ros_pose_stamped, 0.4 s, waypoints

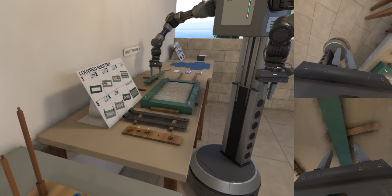R 330 -640 32, 3 4 -100, 71 -70 -1, 66. L 302 379 160, 0 0 -100, 84 -54 0, 15. Base. Camera 1086 835 446, -38 -85 -37, -91 41 0
right_pose: {position: {x: 0.3305, y: -0.6397, z: 0.0324}, orientation: {x: -0.923, y: -0.384, z: -0.020, w: 0.012}}
right_gripper: {position: 0.0661}
left_pose: {position: {x: 0.3020, y: 0.3788, z: 0.1596}, orientation: {x: -0.876, y: -0.481, z: 0.001, w: 0.000}}
left_gripper: {position: 0.0150}
base: {forward: 0.0000, left: 0.0000, turn_left: 0.000}

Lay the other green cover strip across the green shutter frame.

right_pose: {position: {x: 0.3305, y: -0.6398, z: 0.0242}, orientation: {x: -0.923, y: -0.384, z: -0.021, w: 0.010}}
left_pose: {position: {x: 0.3024, y: 0.3796, z: 0.1591}, orientation: {x: -0.876, y: -0.481, z: 0.001, w: 0.000}}
